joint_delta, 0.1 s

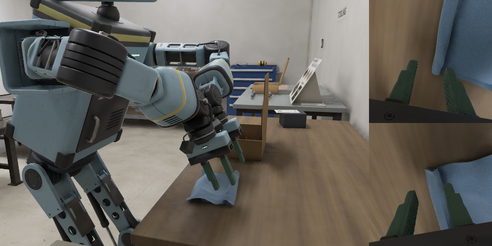R joints 114 39 -114 115 53 -66 -1, 504 -168 53, 41 0 -91, -91 0 -41, 35. L joints 114 8 -113 98 -118 70 10, 506 -9 54, 41 1 -91, -91 0 -41, 36. Torso joints 435. Base. Camera 635 -877 378, -31 92 -23, 95 31 -1

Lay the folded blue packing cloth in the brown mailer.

R488496498477508514484500 L485502497483498485488500 B500500500
